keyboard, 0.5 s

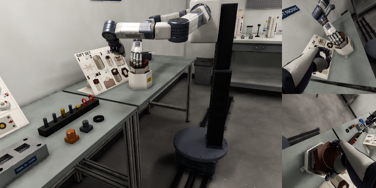R -23 331 1376, -1 98 20, -8 19 -98, 96, tips -4 -7 120, 24 120 114, 4 121 115, -13 128 107, -30 122 86. L -129 255 1134, 1 99 17, -6 17 -98, 0, tips 33 -78 94, 29 -109 121, 5 -40 64, -10 -38 59, -22 -37 55. Base. Camera 1327, -2 39 92, 100 5 0

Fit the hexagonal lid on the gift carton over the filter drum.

R> f9 w5 k8
